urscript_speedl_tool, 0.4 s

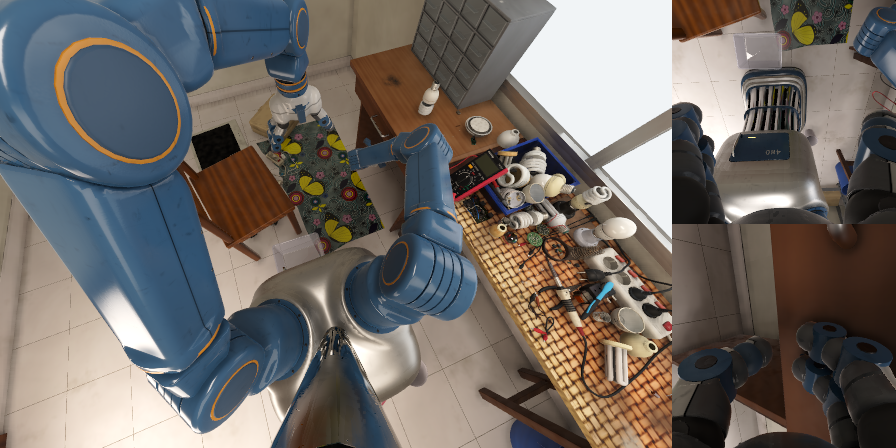R 227 799 632, 67 53 52, 58 -81 9, 16, tips 0 -20 116, 15 18 117, -15 18 117. L -84 424 403, 0 100 0, 93 0 36, 115, tips 0 72 116, 15 -71 117, -15 -71 117. Camera 811, 0 93 36, 100 0 0

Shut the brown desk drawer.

speedl(in_tool([-0.003, 0.018, 0.025, 0.00, 0.00, 0.00]), a=5) # right
rq_move(212) # right
set_thumb([0.000, 0.000, 0.000]) # right
set_index([0.000, 0.000, 0.000]) # right
set_middle([0.000, 0.003, -0.001]) # right
speedl(in_tool([0.000, 0.000, 0.000, 0.00, 0.00, 0.00]), a=5) # left
rq_move(0) # left
set_thumb([0.000, 0.000, 0.000]) # left
set_index([0.000, 0.000, 0.000]) # left
set_middle([0.000, 0.000, 0.000]) # left
